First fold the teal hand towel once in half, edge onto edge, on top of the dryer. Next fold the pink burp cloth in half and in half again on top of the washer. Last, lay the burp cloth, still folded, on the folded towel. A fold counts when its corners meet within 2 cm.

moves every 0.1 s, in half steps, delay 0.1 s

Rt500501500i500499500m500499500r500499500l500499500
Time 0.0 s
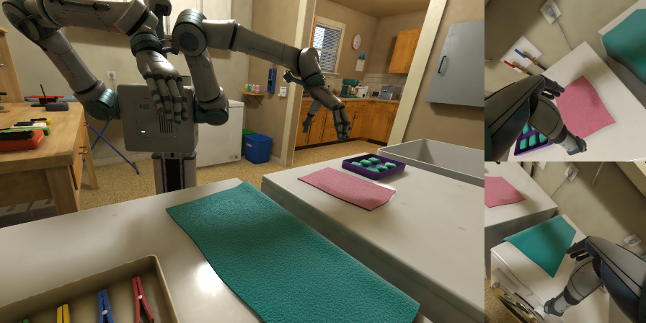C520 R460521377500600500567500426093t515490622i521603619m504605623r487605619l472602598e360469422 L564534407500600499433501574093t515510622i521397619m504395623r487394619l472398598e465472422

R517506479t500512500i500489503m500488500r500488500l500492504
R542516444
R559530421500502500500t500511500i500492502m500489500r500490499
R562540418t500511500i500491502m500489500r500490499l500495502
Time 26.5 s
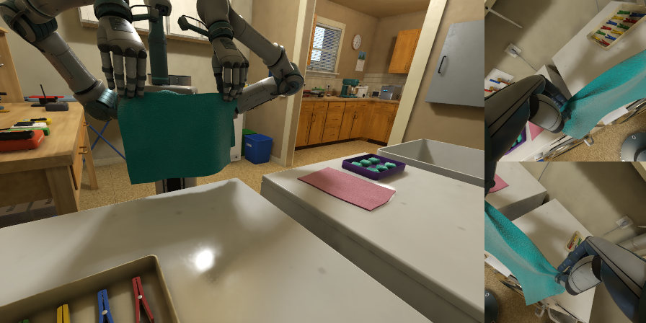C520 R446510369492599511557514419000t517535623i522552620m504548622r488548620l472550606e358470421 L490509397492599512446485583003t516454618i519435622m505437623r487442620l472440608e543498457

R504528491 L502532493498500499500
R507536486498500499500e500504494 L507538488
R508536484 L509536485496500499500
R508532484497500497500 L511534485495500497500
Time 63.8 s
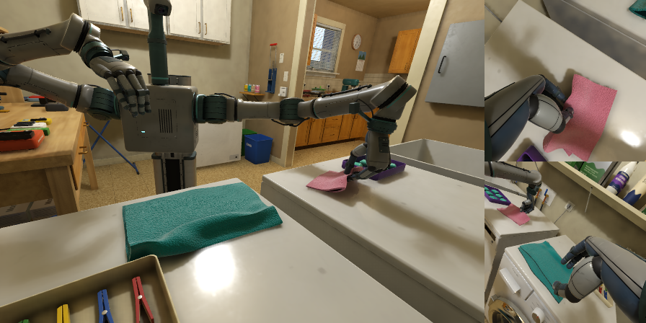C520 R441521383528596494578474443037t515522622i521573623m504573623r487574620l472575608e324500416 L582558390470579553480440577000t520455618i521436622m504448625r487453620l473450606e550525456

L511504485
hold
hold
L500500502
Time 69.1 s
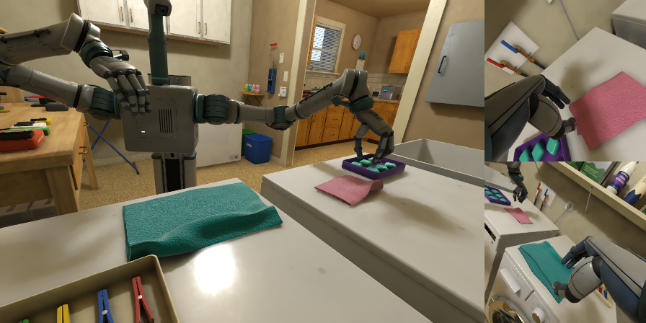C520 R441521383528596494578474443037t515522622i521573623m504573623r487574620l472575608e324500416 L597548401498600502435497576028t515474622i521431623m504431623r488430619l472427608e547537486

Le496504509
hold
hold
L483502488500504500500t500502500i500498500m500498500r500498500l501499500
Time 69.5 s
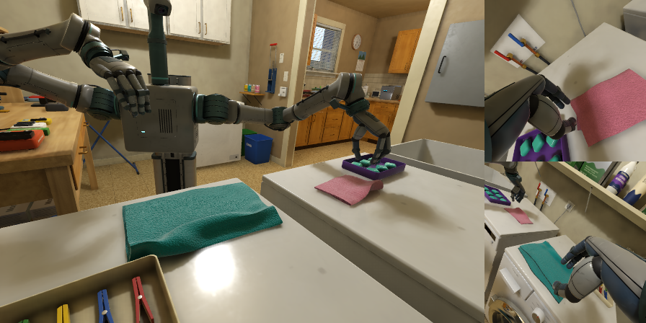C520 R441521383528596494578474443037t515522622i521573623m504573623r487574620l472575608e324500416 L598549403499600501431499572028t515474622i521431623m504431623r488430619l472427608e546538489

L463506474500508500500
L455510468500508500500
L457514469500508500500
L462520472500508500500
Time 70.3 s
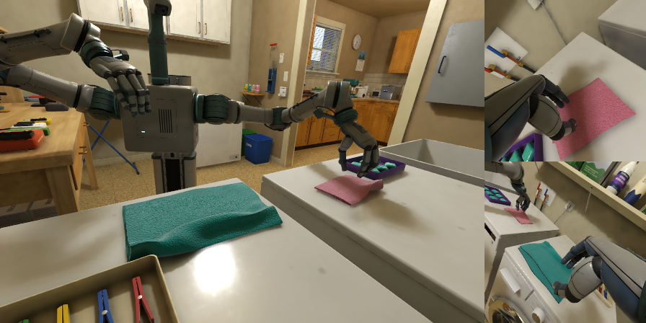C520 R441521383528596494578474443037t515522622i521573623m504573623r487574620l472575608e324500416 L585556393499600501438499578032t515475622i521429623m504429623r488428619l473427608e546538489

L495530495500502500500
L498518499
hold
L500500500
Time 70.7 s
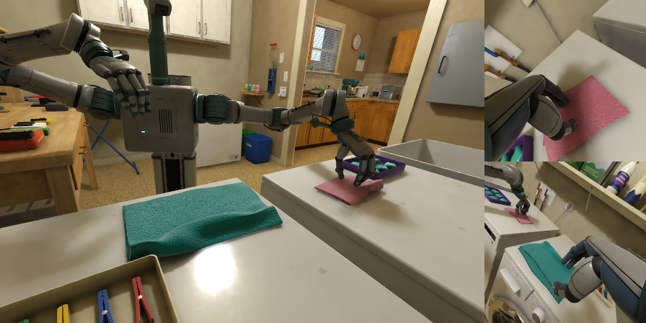C520 R441521383528596494578474443037t515522622i521573623m504573623r487574620l472575608e324500416 L583562391499600501439499579032t515476622i521429623m504429623r488428619l473427608e546539490

hold
L500502500
L500512500
L500520500
L500516498498500500500
L500508500
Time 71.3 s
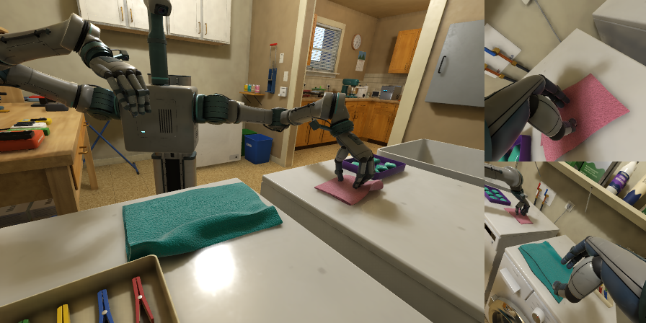C520 R441521383528596494578474443037t515522622i521573623m504573623r487574620l472575608e324500416 L583564391499600501439499579032t515476622i521429623m504429623r488428619l473427608e545539490

L500504500
L496504501
L485504508t501501500
L475504515
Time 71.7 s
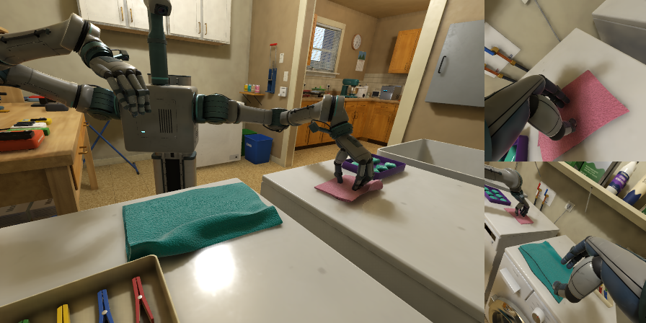C520 R441521383528596494578474443037t515522622i521573623m504573623r487574620l472575608e324500416 L583565391499600500439500579032t515475622i521429623m504429623r488428619l473427608e545539491

L469502516
L465502517
L465502517
L465502517
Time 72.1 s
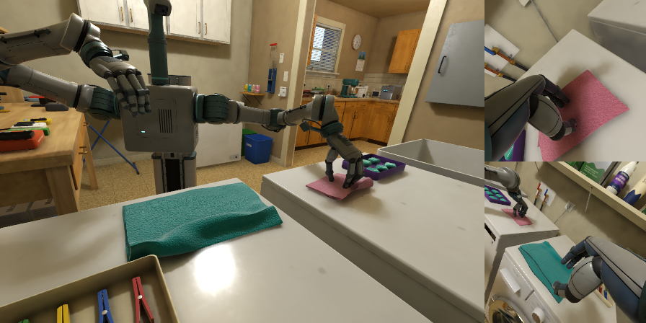C520 R441521383528596494578474443037t515522622i521573623m504573623r487574620l472575608e324500416 L576565394500600500439500579032t515475622i521428623m504429623r488428619l473427608e543540495

L465502517i500501499
L466502519
L466502519t500502501
L467502517
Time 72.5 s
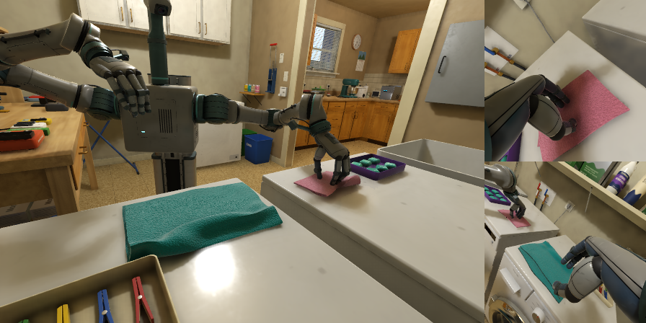C520 R441521383528596494578474443037t515522622i521573623m504573623r487574620l472575608e324500416 L569565398500600500439500579032t515475622i521429622m504429623r488428619l473427608e541541500

L478502510t500497500i500499501m500501500r500504500l500504500
Lt501490497i500502500m500503499
Lt501486496i500505500m500504499r500504500
Lt501491497i500504499r500503500l499502500
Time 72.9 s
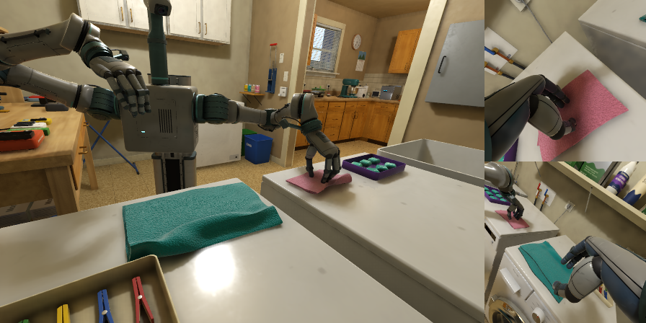C520 R441521383528596494578474443037t515522622i521573623m504573623r487574620l472575608e324500416 L564565400500600500439500579029t515473622i521429623m504429623r488431619l473430608e539542502

Lt500498500i500501500m500502500
Lt500503501r500502500l500502500
L500500500t500504502i500499501
L500490500t500504501r500501500l500502500
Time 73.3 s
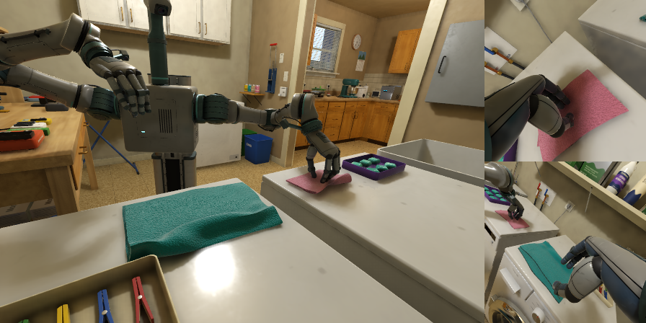C520 R441521383528596494578474443037t515522622i521573623m504573623r487574620l472575608e324500416 L564565400500600500439499579019t516466620i521432622m504432622r488434619l472432608e539542502

L502478500t500503501i500499500r500501500
L506468507500496500500m500501501r500502500l500502500
L512464516500492500500t500507502i500498500m500496501r500493500l500493500
L522470530500486500500t500507501l500493500
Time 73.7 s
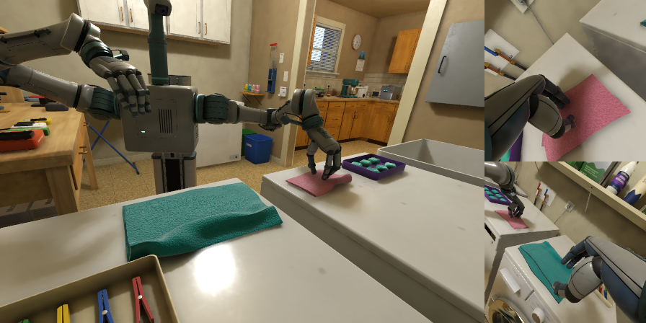C520 R441521383528596494578474443037t515522622i521573623m504573623r487574620l472575608e324500416 L565561401500600500438499579022t515469621i521431623m504433622r488436619l472434608e540541502

L519484526500486500500r500494500
hold
hold
hold
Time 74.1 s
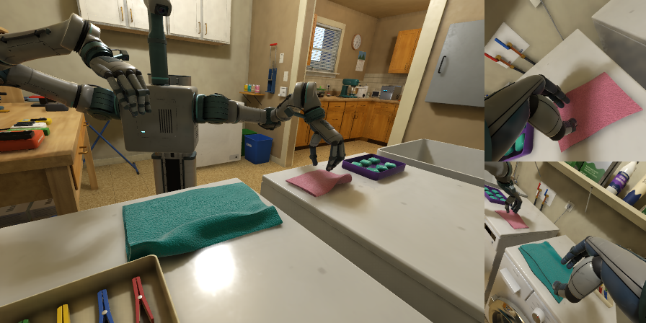C520 R441521383528596494578474443037t515522622i521573623m504573623r487574620l472575608e324500416 L568557405499600500432500573032t515476622i521429623m504429623r488429619l472427608e539540503

L518496524500488500500
L534494547502476500500
L538498554502472500500
L535506549503472497500
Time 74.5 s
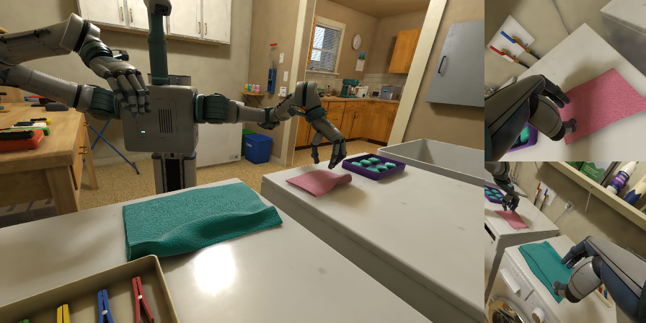C520 R441521383528596494578474443037t515522622i521573623m504573623r487574620l472575608e324500416 L570557409499600500428499569032t515476622i521429623m504429623r488429619l472427608e537540506

L532516544505472495500
L528522536507476494500
L516516523505486497500
hold
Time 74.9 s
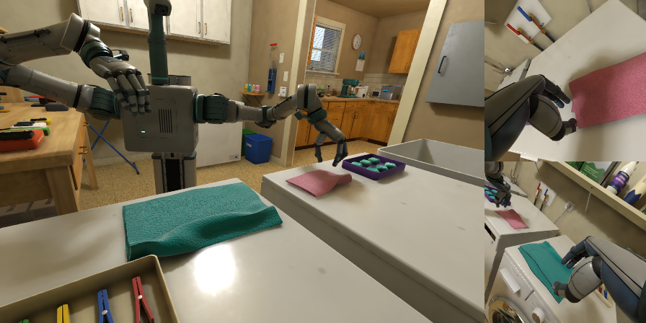C520 R441521383528596494578474443037t515522622i521573623m504573623r487574620l472575608e324500416 L578559420502600504414500551032t515476622i521429623m504429623r488429619l472427608e534540510

L500500500
L500500498500500500500
L500502500500498500500
L499516504497494497500
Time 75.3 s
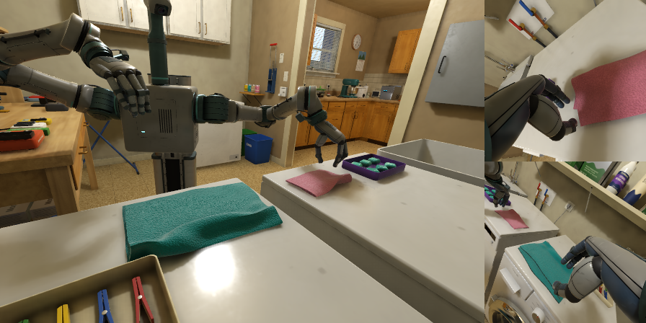C520 R441521383528596494578474443037t515522622i521573623m504573623r487574620l472575608e324500416 L579560421502600505413499549032t515476622i521429623m504429623r488429619l473427608e533539511

L500530506497492495500
L500534506497494495500
L499530502
L500520500
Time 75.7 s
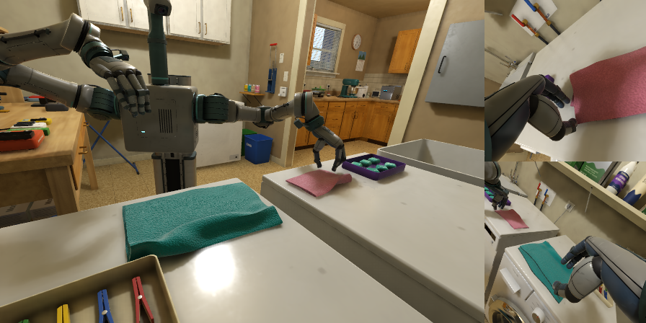C520 R441521383528596494578474443037t515522622i521573623m504573623r487574620l472575608e324500416 L579565422505600503411503545032t515476622i521429623m504429623r488429619l473427608e531541513

L500512500
L502510500t500501501
L502508500
hold
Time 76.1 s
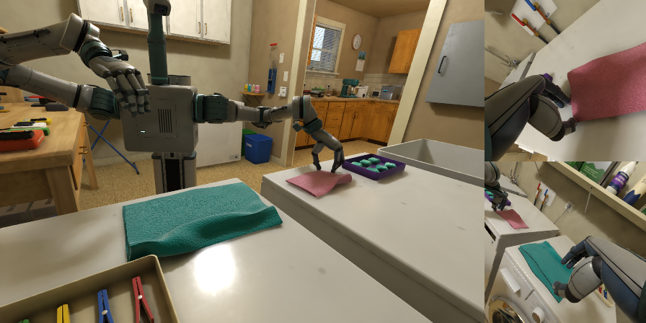C520 R440521383528596494578474443037t515522622i521573623m504573623r487574620l472575608e324500416 L578567422505600503411503545031t515475621i521429623m504429623r488429619l473427608e531541513

hold
Lt500497501i500507500m500506500r500504500l500503500
L502506500
Li500508500m500506500r500504500l500503500
L502506501t501496500i500507499m500506500r500504500l500504500
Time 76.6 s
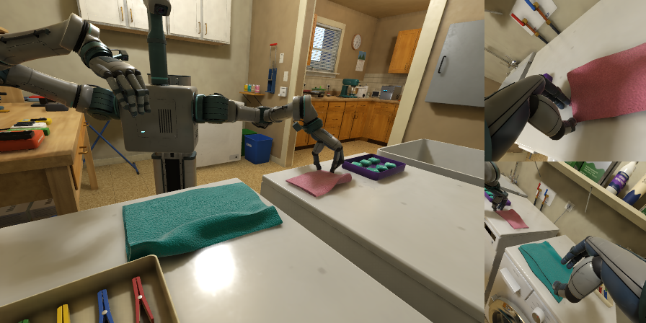C520 R440521383528596494578474443037t515522622i521573623m504573623r487574620l472575608e324500416 L578566422505600503411503545026t514474622i521433623m504433623r488432619l473429608e531541513

Lt501495500i500506499m500506500r500504500l500504500
L502504500i500505499m500506500r500504500l500504500
Lt500496500i500504499m500506500r500504500l500505500
Lt500496500r500504500l500506500
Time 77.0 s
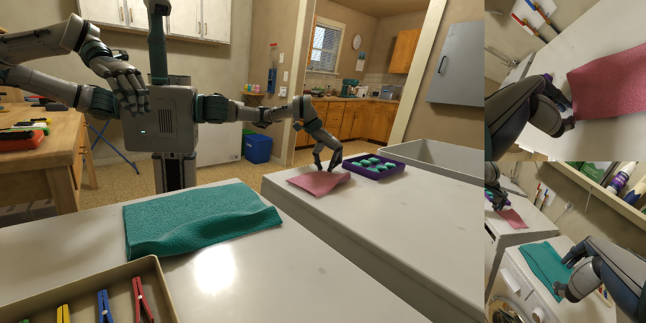C520 R440521383528596494578474443037t515522622i521573623m504573623r487574620l472575608e324500416 L578566422505600503411503545015t515470622i521441622m504440623r488436619l473433608e531541513

Lt500495500r500504500l500506500
Li500498500r500504500l500505500
Lt501495500r500504500
Lt501496500i500498501
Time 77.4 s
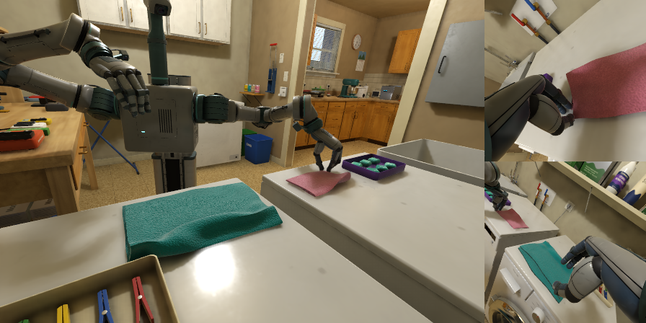C520 R441521383528596494578474443037t515522622i521573623m504573623r487574620l472575608e324500416 L578566422505600503411503545007t514465622i521443622m504444623r488441619l473440608e531541513

Li500496501
L502506500t502487495i499502500m500506498r500503500l500502500
Lt504473486i499512496m501511496l500503500
L502504501t505469482i499518494m501512495r500503500l500504499
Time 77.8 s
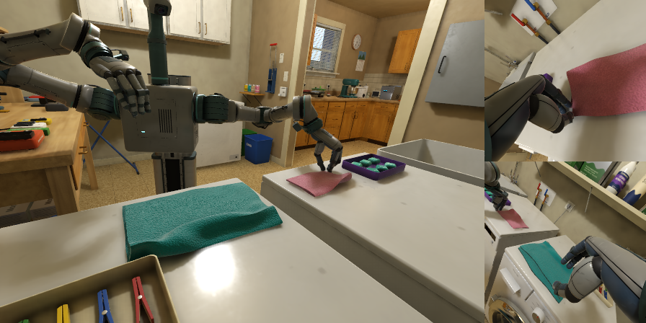C520 R441521383528596494578474443037t515522622i521573623m504573623r487574620l472575608e324500416 L579567422505600503411503545002t515460621i521439622m504445623r488444619l473442608e531541513

Lt503482490i500512496m500508497r500503500
Lt502488494i499510497m500505498
L500502500t501491495i499509497m500503498
L500504500t501495498i499507498m500501500r500501500l500501500
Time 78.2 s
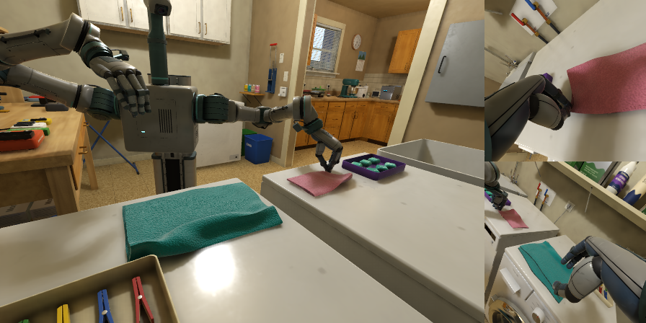C520 R441521383528596494578474443037t515522622i521573623m504573623r487574620l472575608e324500416 L579567422505600503411503545000t516449617i521442622m504452621r488448619l473446607e531541514

Lt500498500i500505499r500501500
L500504500t500500501i500504499m500500501
Lt500501501i500503500l500501500
Lt499502501r500501500l500502500
Lt499503502i500501500
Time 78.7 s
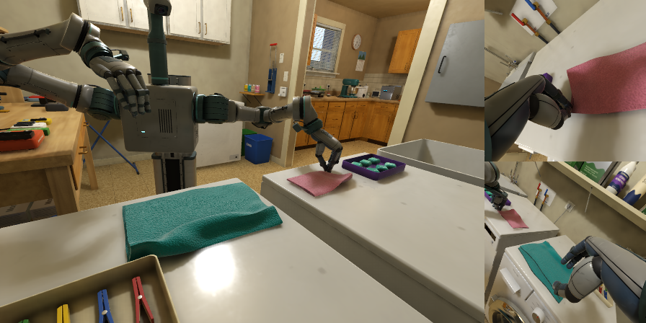C520 R441521383528596494578474443037t515522622i521573623m504573623r487574620l472575608e324500416 L579567422506600503411504545000t516451619i521441622m504452622r488449619l473447607e531541514

Lt499504502m500499501r500501500
Lt499505502
Lr500501500
Lt499505502i500501500
L500500500i499500500
L500492500t499507502i500499500m500496500r500497500l499497501
L501484498t499511502i500499500m500492501r500493501l499493501
